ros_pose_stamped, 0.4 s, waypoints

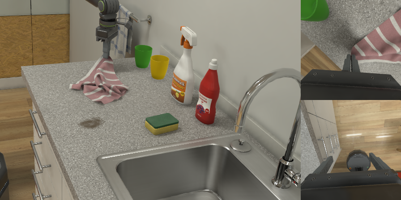R 612 114 1051, 0 0 -100, 0 -100 0, 110. L 389 641 970, -1 0 -100, 73 -68 -1, 2. Camera 1968 67 1643, -79 40 -46, 41 91 9
right_pose: {position: {x: 0.6117, y: 0.1137, z: 1.0511}, orientation: {x: 1.000, y: 0.000, z: -0.001, w: 0.001}}
right_gripper: {position: 0.1100}
left_pose: {position: {x: 0.3895, y: 0.6412, z: 0.9705}, orientation: {x: -0.917, y: -0.398, z: 0.003, w: 0.002}}
left_gripper: {position: 0.0023}

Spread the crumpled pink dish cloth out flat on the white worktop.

right_pose: {position: {x: 0.6121, y: 0.1138, z: 1.0508}, orientation: {x: 1.000, y: 0.000, z: -0.002, w: 0.001}}
left_pose: {position: {x: 0.3582, y: 0.6348, z: 0.9356}, orientation: {x: -0.917, y: -0.399, z: 0.002, w: 0.001}}
left_gripper: {position: 0.0005}
